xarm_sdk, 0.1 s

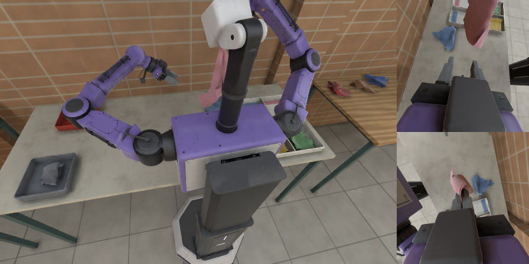R 450 -134 1312, 13 32 -94, 97 -21 6, 6. L 501 101 1132, -2 -77 -64, -100 5 -3, 42. Base. Camera -306 190 1667, 63 -17 -76, -23 -97 3
right.set_servo_cartesian([449.6, -133.7, 1312.3, 176.1, -19.8, 79.0])
right.set_gripper_position(58)
left.set_servo_cartesian([500.6, 100.9, 1131.6, -177.6, -50.2, -95.0])
left.set_gripper_position(382)
base.move(0.0, 0.0, 0.0)

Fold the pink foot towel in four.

right.set_servo_cartesian([449.7, -133.4, 1312.4, 176.1, -19.8, 79.0])
right.set_gripper_position(49)
left.set_servo_cartesian([500.4, 99.4, 1127.4, -177.4, -50.0, -95.1])
left.set_gripper_position(449)
base.move(0.2, 0.0, 0.0)
